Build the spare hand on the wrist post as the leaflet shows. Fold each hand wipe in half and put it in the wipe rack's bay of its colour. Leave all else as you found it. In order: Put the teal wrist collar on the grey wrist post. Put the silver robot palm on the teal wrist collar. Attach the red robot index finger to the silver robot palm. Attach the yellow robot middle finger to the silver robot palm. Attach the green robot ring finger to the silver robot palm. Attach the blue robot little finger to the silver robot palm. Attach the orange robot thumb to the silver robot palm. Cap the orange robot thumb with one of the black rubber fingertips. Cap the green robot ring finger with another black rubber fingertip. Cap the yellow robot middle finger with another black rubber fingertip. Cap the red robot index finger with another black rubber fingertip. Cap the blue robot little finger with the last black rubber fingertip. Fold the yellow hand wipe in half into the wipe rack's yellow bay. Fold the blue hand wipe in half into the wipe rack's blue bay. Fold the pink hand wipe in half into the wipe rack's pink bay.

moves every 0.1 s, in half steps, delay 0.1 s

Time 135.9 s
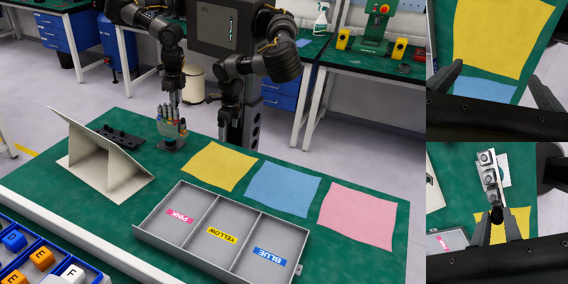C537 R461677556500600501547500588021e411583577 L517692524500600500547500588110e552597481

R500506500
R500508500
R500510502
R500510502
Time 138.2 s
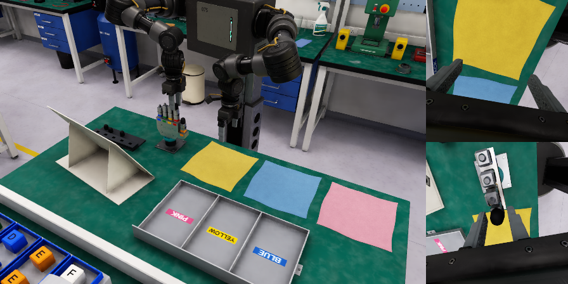C537 R461680556500600501547499588034e411585577 L517691524500600500547500588110e552597481

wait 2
R500486500
R498470502
R489454504
R478450508
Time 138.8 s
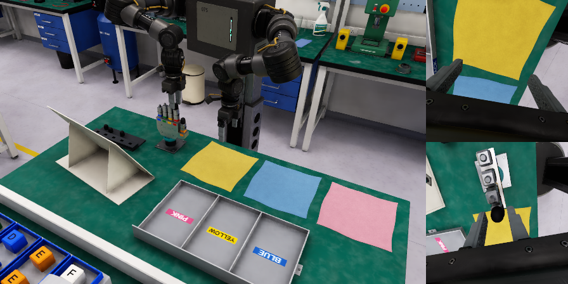C537 R461676556500600501547499588034e410581579 L517692523500600500547500588110e552597481

R452464518
R428490526
R411510529500500500500
R407520528e436508560
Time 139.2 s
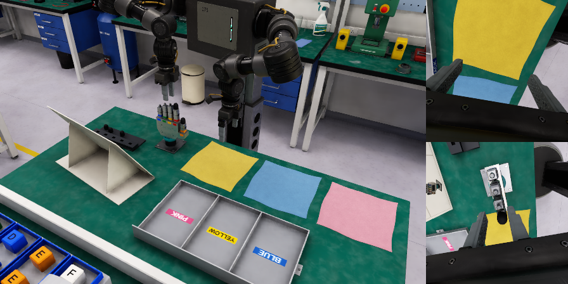C537 R450671560500600501547500588034e399578588 L517692523500600500547500588110e552597481

R410522526
R414520525
R414522527
R414522525
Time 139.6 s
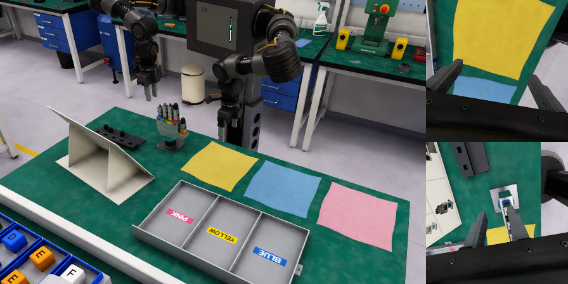C537 R431675565500600501547499588034e387581601 L517691524500600500547500588110e552597481

R412522527
R413522529498500500503e461512566
R413526529
R420532526
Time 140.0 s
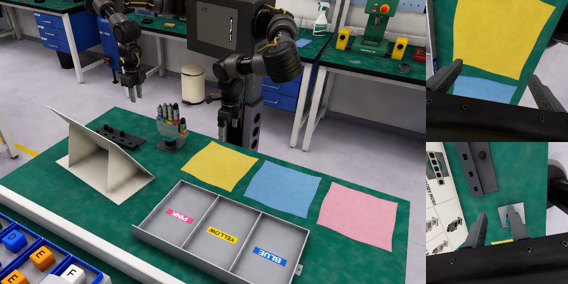C537 R413680571500600500547500588037e378584615 L517692524500600500547500588110e552597481

R431550522500500502495
R442566516
R455578512
R464584510500500500504e495554507
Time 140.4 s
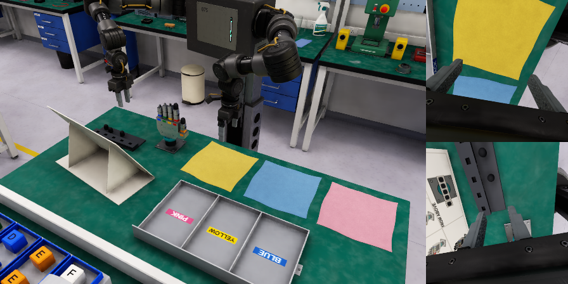C537 R399692575500600500547500588032e374593622 L517691524500600500547500588110e552597481

R470588509e498554502 Le498500500
R476588508e502556500
R485588505e505558495
R491590502e508560491
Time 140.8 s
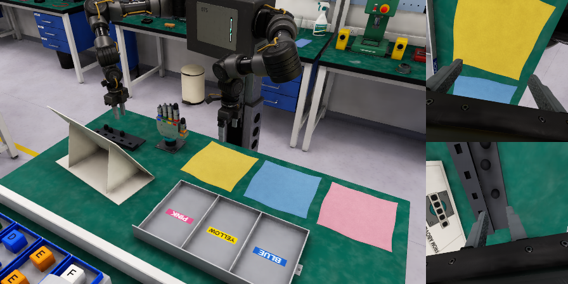C537 R393710577500600501547499588031e375605621 L517691524500600500547500588110e552597481

R498584502e510560490
R500570498
R502554500
R502538502e505542507
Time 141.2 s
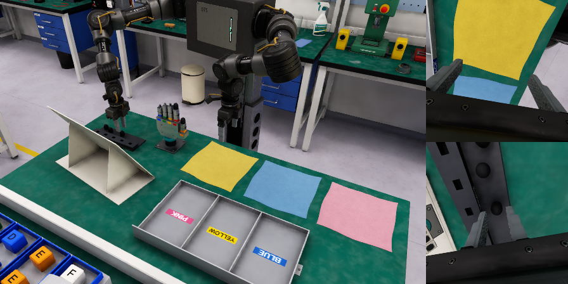C537 R392727577500600500547500588031e377616619 L517691523500600500547500588110e552597481

R500518500
hold
R500498498
hold
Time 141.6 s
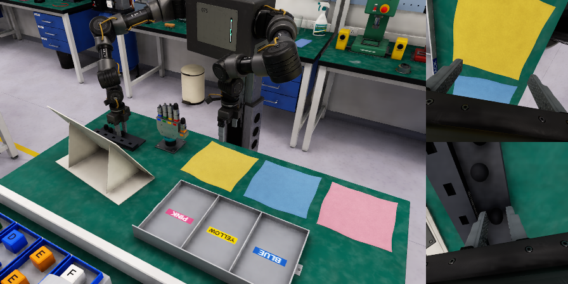C537 R392730577500600500547500588031e377620620 L517691524500600500547500588110e552597481

hold
hold
R500500500498500500493
hold
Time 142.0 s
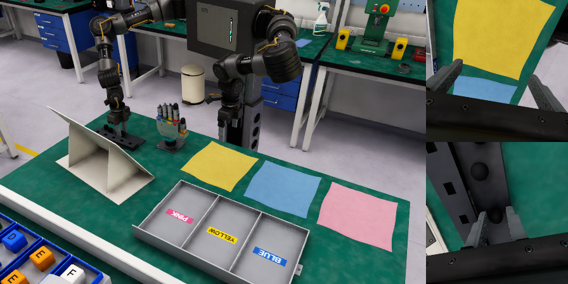C537 R392730577500600500547500588031e377620620 L517691524500600500547500588110e552597481

R500500502500500500493
R500500502500500500493
R500500500500500500493
hold
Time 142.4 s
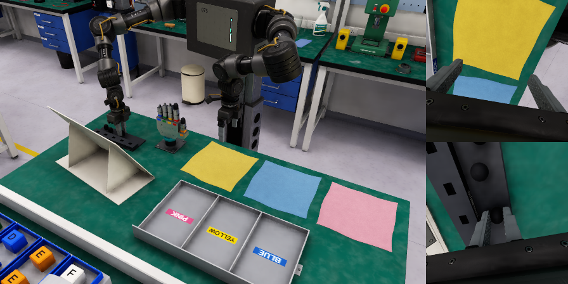C537 R392730577500600499547501588021e377620621 L517691524500600500547500588110e552597481

R500500500500500500493
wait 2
R500488500
R502472500
R500454500
R502442502
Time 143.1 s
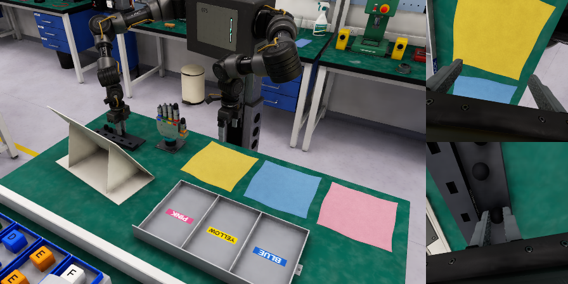C537 R392727577500600499547501588021e376616622 L517692523500600500547500588110e552597481

R500426500
R500418500502500500500
R500414500e493440507
R502416502e492440509
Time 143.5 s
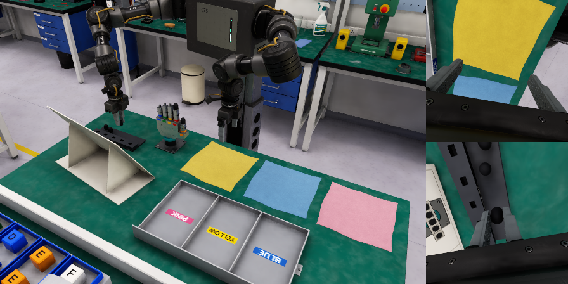C537 R392711577500600499547501588021e373605625 L517692524500600500547500588110e552597481

R502414500e494440511
R502414502
R500408498
R500416502
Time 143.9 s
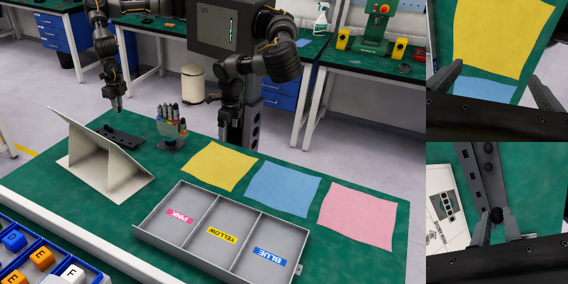C537 R392693577500600499547501588021e372593628 L517691523500600500547500588110e552597481

R500414498
R507416497e505440505
R526424493e514430488
R547438486e521436475
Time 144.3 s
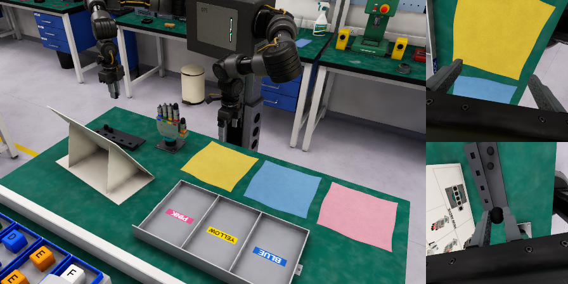C537 R393675577500600499547501588021e374580629 L517691524500600500547500588110e552597481

R566462482e521462461
R577482478e523482449
R582496476
R584500477
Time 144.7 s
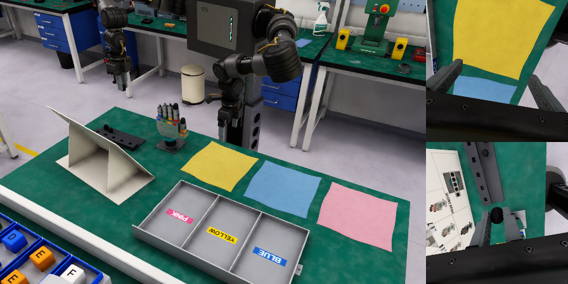C537 R407668573499600500547501588021e379575619 L517692524500600500547500588110e552597481

R584496477
R584496477
R584498477
R584498475
